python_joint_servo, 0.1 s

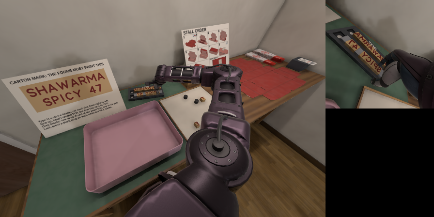R joints 78 80 -89 98 53 -59 63, 492 -451 72, 0 0 -100, 85 -53 1, 25, tips 13 14 104, 13 66 105, 5 37 62, -8 34 55, -18 33 50. Torso joints 605. Base. Head -49 49. Camera 102 -63 523, 43 -50 -75, -76 -65 0
arm.servo_j([1.356, 1.398, -1.547, 1.715, 0.924, -1.022, 1.096])
arm.gripper.move(0.025)
arm.move_thumb(0.013, 0.014, 0.104)
arm.move_index(0.013, 0.066, 0.105)
arm.move_middle(0.005, 0.037, 0.062)
arm.move_ring(-0.008, 0.034, 0.055)
arm.move_little(-0.018, 0.033, 0.050)
torso.move(0.605)
base.move(0.000, 0.000, 0.000)
head.move(-0.860, 0.849)

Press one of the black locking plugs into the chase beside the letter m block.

arm.servo_j([1.318, 1.603, -1.547, 1.741, 1.069, -0.848, 0.829])
arm.move_thumb(0.013, 0.013, 0.104)
arm.move_middle(0.005, 0.037, 0.063)
head.move(-0.858, 0.849)
